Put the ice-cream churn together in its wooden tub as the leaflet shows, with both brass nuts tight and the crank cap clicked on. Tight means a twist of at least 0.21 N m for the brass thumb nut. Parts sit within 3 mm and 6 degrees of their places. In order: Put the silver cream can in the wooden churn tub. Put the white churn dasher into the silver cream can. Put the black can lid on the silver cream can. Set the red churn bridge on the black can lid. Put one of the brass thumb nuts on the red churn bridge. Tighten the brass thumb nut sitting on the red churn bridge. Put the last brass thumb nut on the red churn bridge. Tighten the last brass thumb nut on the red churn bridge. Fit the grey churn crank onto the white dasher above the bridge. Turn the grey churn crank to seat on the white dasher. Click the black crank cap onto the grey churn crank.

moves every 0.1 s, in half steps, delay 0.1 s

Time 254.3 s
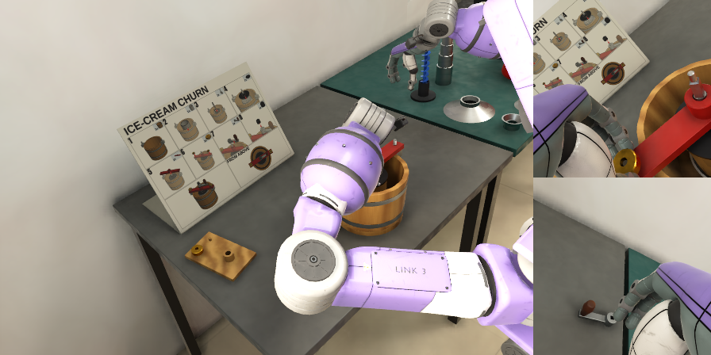C537 R571649533500600500458500591047t515516624i524577625m507578625r490540566e650625490 L515654439500600500544500410019t516470623i523435625m506437623r490456555e495623351

L500500503500548500500
L500500503500550500500e498510479
L499500501500550500500
L500500500500548500500t502476491m500508497
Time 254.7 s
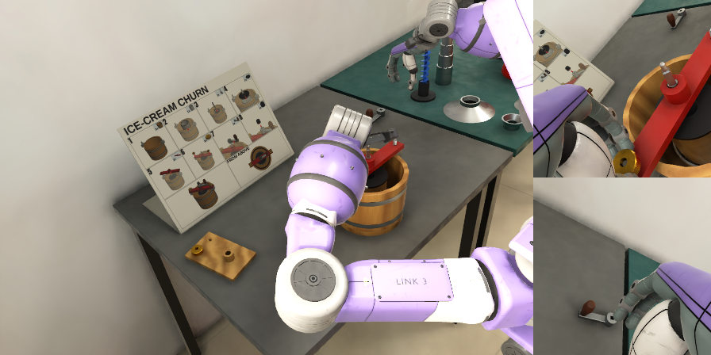C537 R571649533500600500458500591047t515516624i524577625m507578625r490540566e650625490 L515654439500600500514500401019t516470623i524435625m506437623r490456555e495625347

L499500501500548500500i498512496
L500500503501548499500t501479493i498510497m500507498
L501500501501548499500t500483494i498508497m500505498
L501500501500548500500t501480493i499510497m500506498
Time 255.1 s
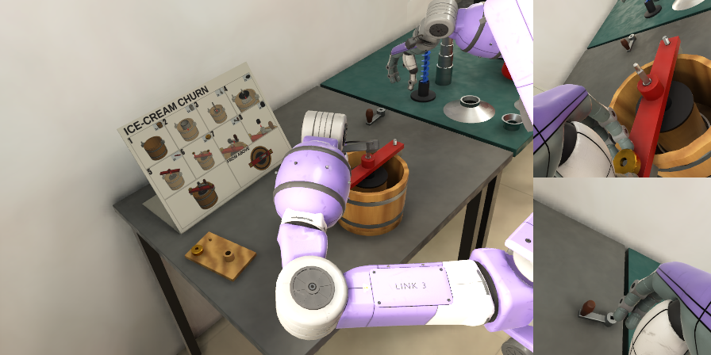C537 R571649533500600500458500591047t515516624i524577625m507578625r490540566e650625490 L515654439500600501479501402019t515470623i523435625m506436624r490456555e494628347

L500500503499548499500t501477492i499512497m500508497
L501500501499548499500t502474490i498513496m500510496e498504526
L501500501500548500500i498513496
L501500501499548501500t502472489i498515495m500512495
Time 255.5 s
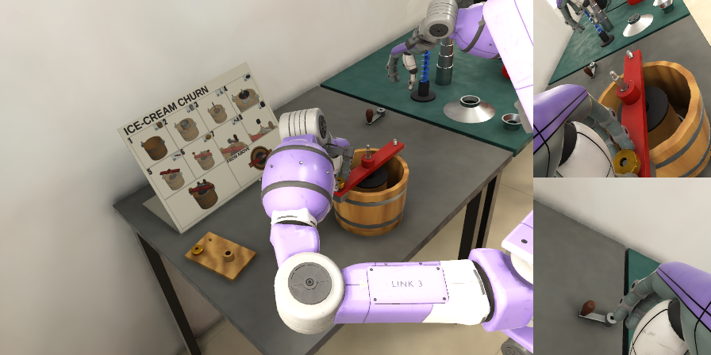C537 R571650533500600500458500591047t515516624i524577625m507578625r490540566e650626490 L515654440500600500447500415019t515470623i523435625m506437624r490456555e494630351

L501500501500548500500t502472490m500512496
L500500500500548500500
L500502500499548501500t502474490i498514496m500510496e503498538
L501502501499538501500t502476491i498513496m500510496
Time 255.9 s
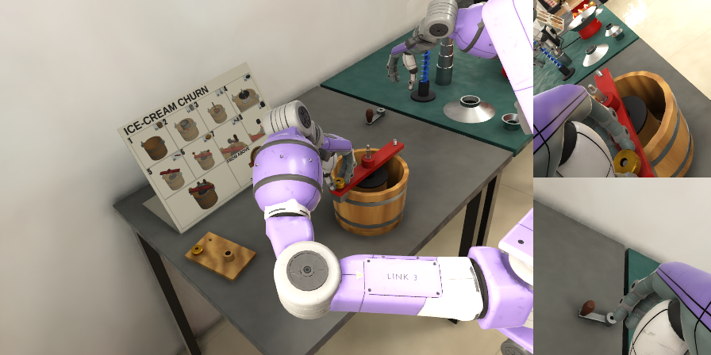C537 R571649533500600500458500591047t515516624i524577625m507578625r490540566e650626490 L514654440500600501418500442018t515470624i524436625m506437624r490456555e494631359

L501500501499528501500t501480494i498511497m500508497
L500500500499514499500t501479493
Lt501481494i498510497m500507497
Lt500488497i498507499m500504499
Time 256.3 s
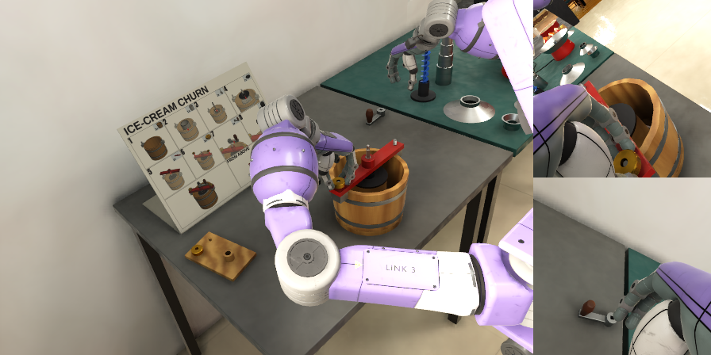C537 R571649533500600500458500591047t515516624i524577625m507578625r490540566e650626490 L515653440501600500413501450019t515471624i524436625m506437624r490456555e495631362

L501502499499500501500i498507498
hold
L500502500t501490498i499505499m500503499
Lt500496499i500502500m500501500
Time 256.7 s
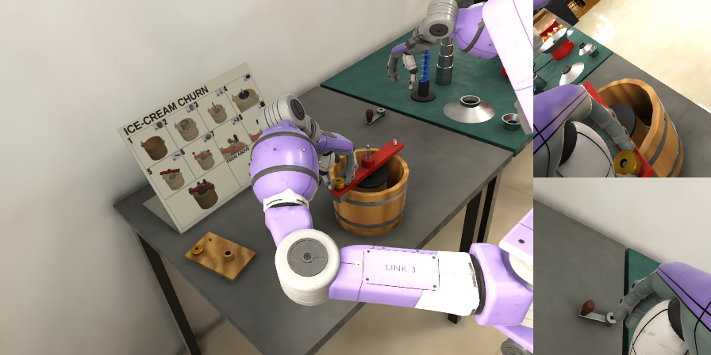C537 R571649533500600500458500591047t515516624i524577625m507578625r490540566e650626490 L515653440500600500413500450022t515472624i523434626m506436625r490456555e495631363

Lt501500500i500499500m500499500
Lt500501500i500499500m500499500
Lt500502500i500498500m500498500
Lt500502500i500497500m500497500
L500500500t500506500i500494500m500494500r500501502
Lt500507500i500493500m500492500r500502505
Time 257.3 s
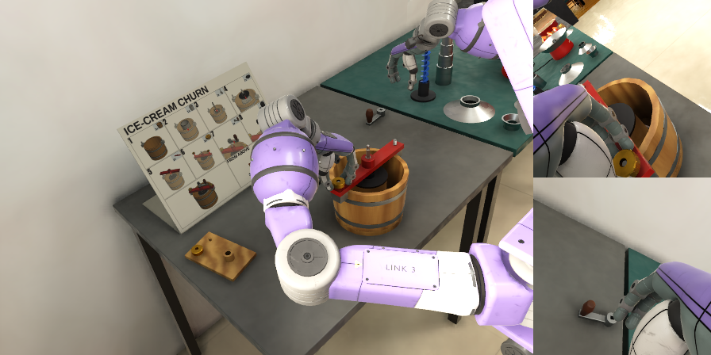C537 R571649533500600500458500591047t515516624i524577625m507578625r490540566e650626490 L515654440500600500413500450028t515475624i523431626m506432625r490457556e495631363

Lr500503506
Lr500502507
Lr500501505
Lr500500504
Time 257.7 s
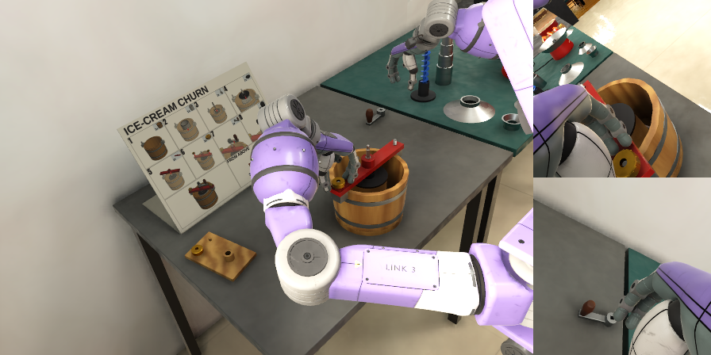C537 R571649533500600500458500591047t515516624i524577625m507578625r490540566e650626490 L515654440500600500413500450039t515481624i523426626m506426625r490460564e495631363

Lr500500502
hold
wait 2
L500500500500488500500
L500500500500472500500
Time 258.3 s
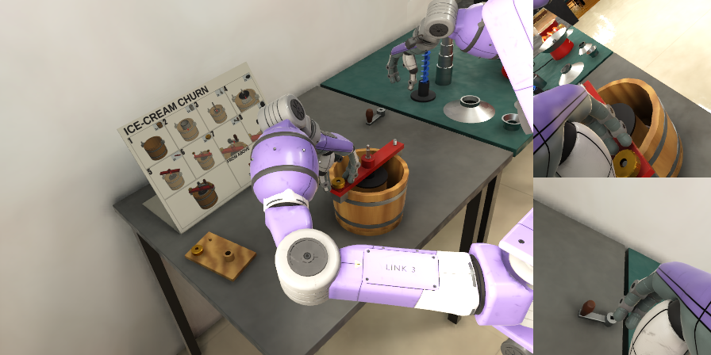C537 R571649533500600500458500591047t515516624i524577625m507578625r490540566e650626490 L515654440500600499417500445040t515481624i523426626m506426625r490460566e495631362

L500500500500454500500
L499500499500442500500
L500500497501438501500e499486448
L501500499503436500500
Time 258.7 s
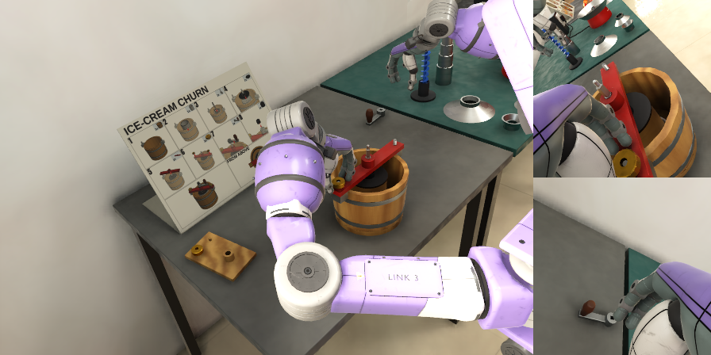C537 R571649533500600500458500591047t515516624i524577625m507578625r490540566e650626490 L514654440499600499441499419040t515481624i523426626m506426625r490460566e494630353

L501500499501436499500
L500502500500436500500
L500500500500436500500
L501500499500436500500
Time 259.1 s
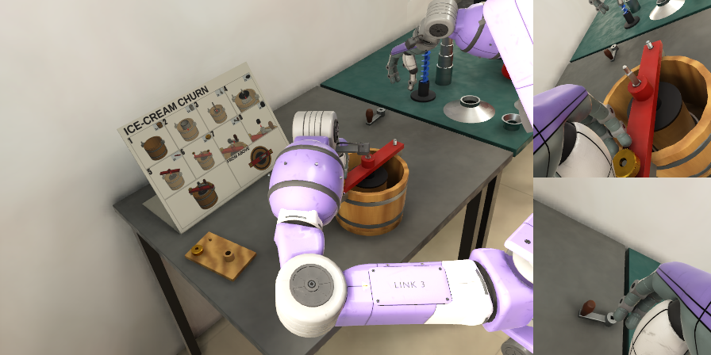C537 R571649533500600500458500591047t515516624i524577625m507578625r490540566e650625490 L515654439500600500491500400040t515481624i523426626m506426625r490460566e494627347

L500500500501436499500
L500500500500436500500e503478506
L501500501500436500500
L501498501500436500500
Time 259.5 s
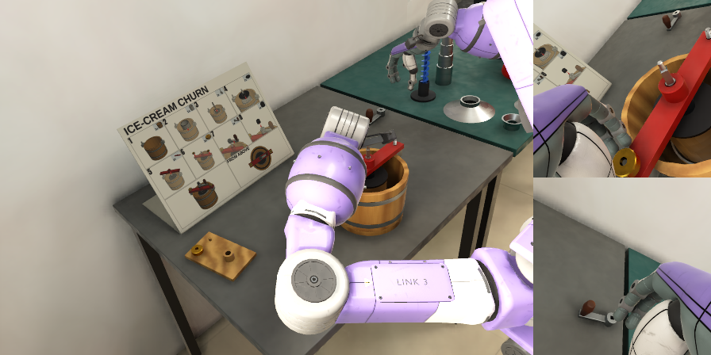C537 R571649533500600500458500591047t515516624i524577625m507578625r490540566e650625490 L515654439500600500532500405040t515481624i523426626m506426625r490460566e495623348

L500500500500436500500
L500500500500436500500
L500500500500436500500e509472549
L501500501500438500500
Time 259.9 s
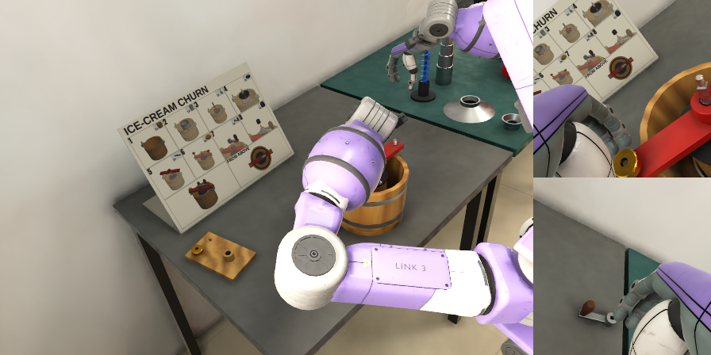C537 R571649533500600500458500591047t515516624i524577625m507578625r490540566e650625490 L515654439500600500575500434040t515481624i523426626m506426625r490460566e496619356

L501498501500448500500
L501500501500464500500
L501500499499480501500
hold
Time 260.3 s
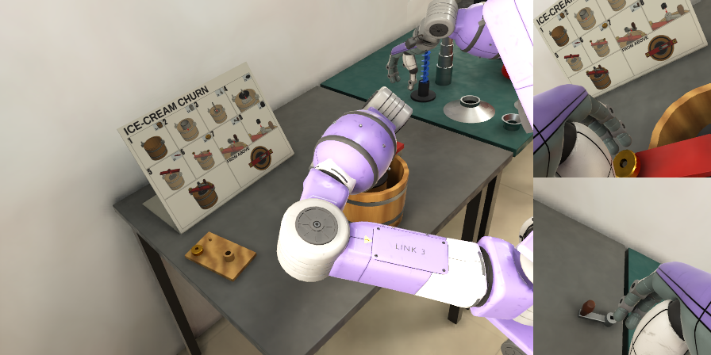C537 R571649533500600500458500591047t515516624i524577625m507578625r490540566e650626490 L515654439500600500588500453040t515481624i523426626m506426625r490460566e497616364

L500500500
hold
Lt500497500i500504500m501502501
Lt500491500i500510500m501507501
Lt500494500i500506500m500506501
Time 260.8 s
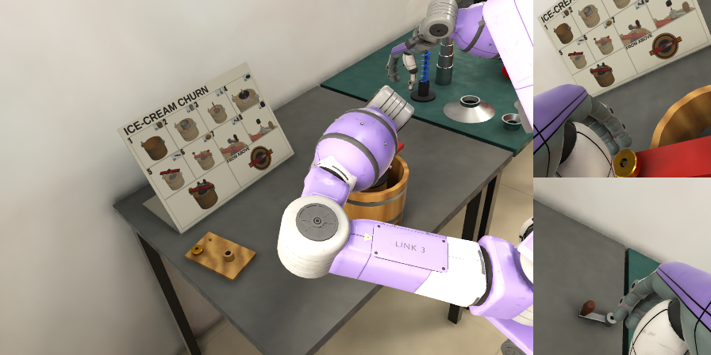C537 R571649533500600500458500591047t515516624i524577625m507578625r490540566e650626490 L515654439500600500588500453033t515478624i523430626m507428626r490460566e497616364

Lt501488497i500506498m500506498r500500499
Lt500499500i500504500m500503500r500500501
Li500502500m500503500
Lt501485496i499509498m499508498r500500499
Lt503469488i498516494m499515493r500500497
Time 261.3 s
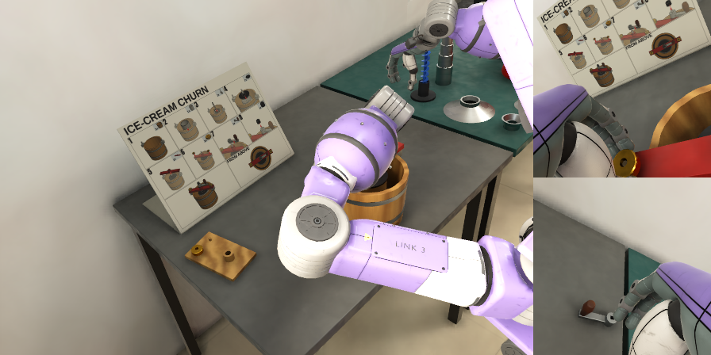C537 R571649533500600500458500591047t515516624i524577625m507578625r490540566e650626490 L515654439500600500588500453022t515472624i524435626m506435625r490460566e497616364

Lt503474490i498513495m500511494
Lt503476492i498514496m500511496r500500497
Lt502478492i498513496m500510496r500500497
Lt502480494i498512497m499509497
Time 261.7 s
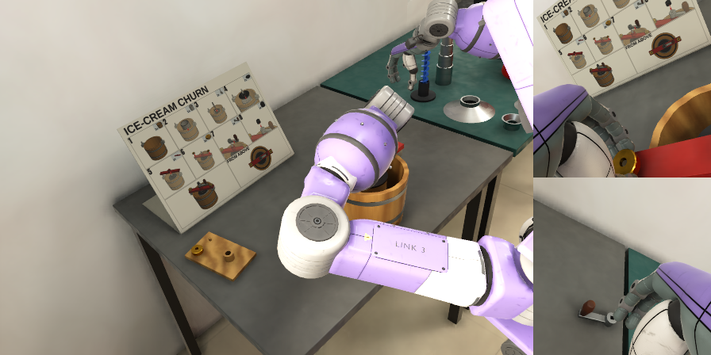C537 R571649533500600500458500591047t515516624i524577625m507578625r490540566e650626490 L515654439500600500588500453019t515470624i524436625m506436625r490460563e497616364

Lt502482494i498510497m500508497r500500497
Lt502484495i498509497m500507497
Lt502486496m500506498r500499497
Lt501487497i499508498r500499497
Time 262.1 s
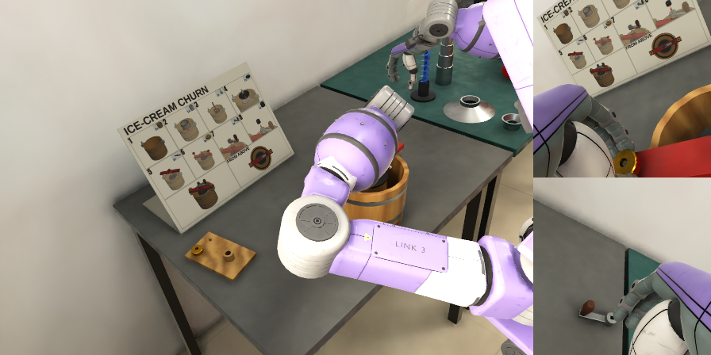C537 R571649533500600500458500591047t515516624i524577625m507578625r490540566e650626490 L515654439500600500588500453020t515471624i524436625m506436625r490459559e497616364

Lt501488497m500505498
Lr500499498
hold
L500500500500502500500t501488497i498507498r500498499
L500500500500510500500t501489497
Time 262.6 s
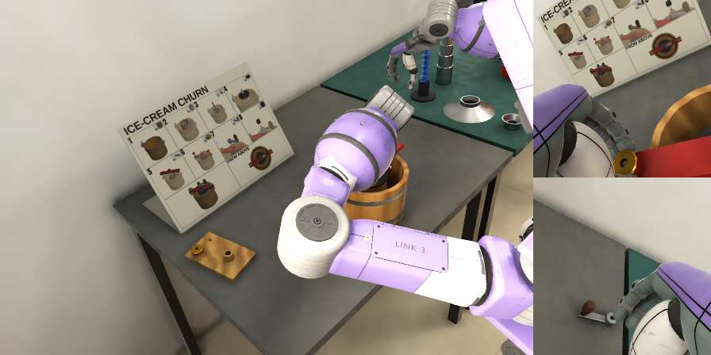C537 R571649533500600500458500591047t515516624i524577625m507578625r490540566e650626490 L515654439500600500588500453020t515471624i524436626m506436625r490458556e497616364

L500500500500520500500m500504499
L500500500500532500500i499507498
L500500500500544500500
L500500500501548499500
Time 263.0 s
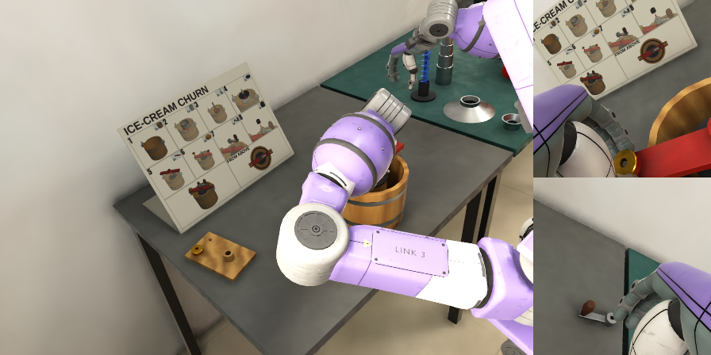C537 R571649533500600500458500591047t515516624i524577625m507578625r490540566e650626490 L515654439500600500578500438020t515471624i524436626m506436625r490456555e496619358

L500500500501548499500e495514461
L500500500500548500500
L499500501500548500500
L499500501500548500500
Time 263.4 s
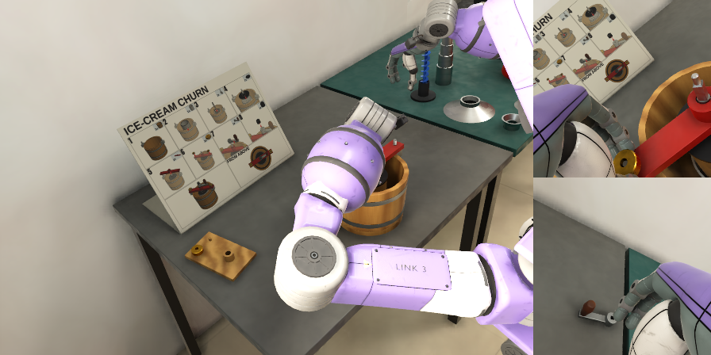C537 R571649533500600500458500591047t515516624i524577625m507578625r490540566e650626490 L515654439500600500551500414020t515471624i524436626m506436625r490456555e495622351

L500500500500546500500
L500500500501546499500t500488497m500505498
L500500500501548499500e498510485
L500500500500550500500
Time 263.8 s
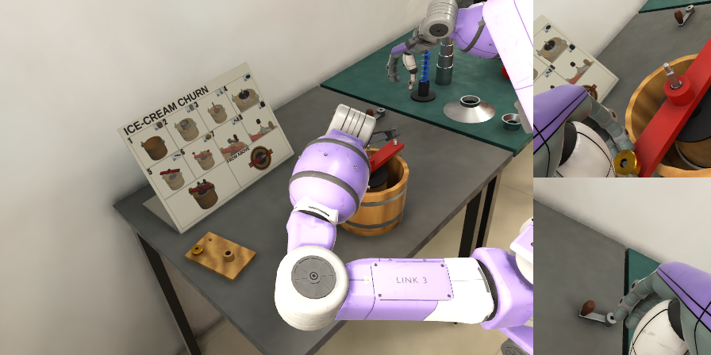C537 R571649533500600500458500591047t515516624i524577625m507578625r490540566e650625490 L515654440500600500519500402020t515471624i524436626m506436625r490456555e495625347

L500500500500548500500
L500500500500548500500
L500500500500548500500
L500500500500548500500
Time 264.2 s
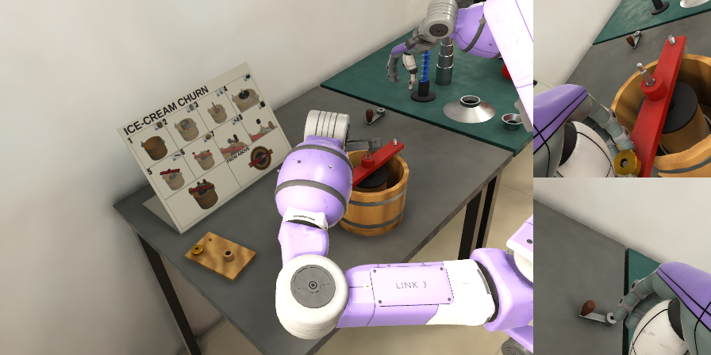C537 R571649533500600500458500591047t515516624i524577625m507578625r490540566e650625490 L515654440500600500483500401020t515471624i524436625m506436625r490456555e494628347

L500500500500548500500e499502518
L500500500500548500500
L500500500500548500500
L500500500500548500500
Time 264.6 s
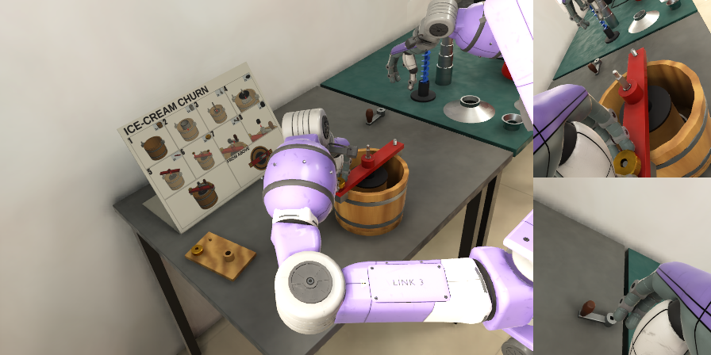C537 R571649533500600500458500591047t515516624i524577625m507578625r490540566e650625490 L515654440500600500450500413020t515471624i524436626m506436625r490456555e494629351

L500500500499548501500m500504498
L500500500499548501500
L500500500500546500500
L499500501500538500500
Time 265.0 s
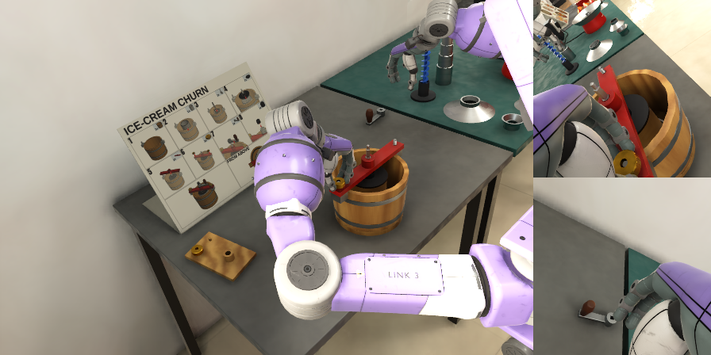C537 R571649533500600500458500591047t515516624i524577625m507578625r490540566e650625490 L515654440500600500423500436020t515471624i524436626m506436625r490456555e494631359

L499500501500528500500
L500500500500514500500t500487496m500505498
Lt500485496i499509497m500506498
hold
